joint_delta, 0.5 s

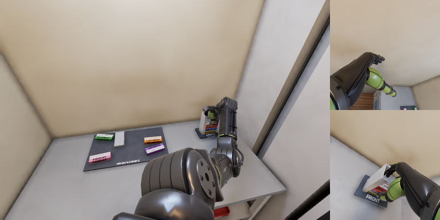R joints -37 38 107 62 46 -68 -28, -92 -825 908, 4 -8 -100, 34 -93 9, 59, tips 15 9 124, 24 82 126, 6 83 125, -10 41 59, -22 41 53. L joints 136 22 -61 77 81 -103 116, 432 44 1547, 43 -68 -59, -80 -59 10, 96, tips 15 12 123, 21 -106 124, 4 -106 125, -13 -107 122, -28 -104 102. Torso joints 459. Base. Head -79 33. Camera 36 -91 1448, 16 -82 -55, -98 -19 0

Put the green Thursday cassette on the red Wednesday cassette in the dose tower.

R461533540623479385603501t500501500i500502500m500502500r500499505l500500504 L499501500502500500501500 T501 B500500500 E500500
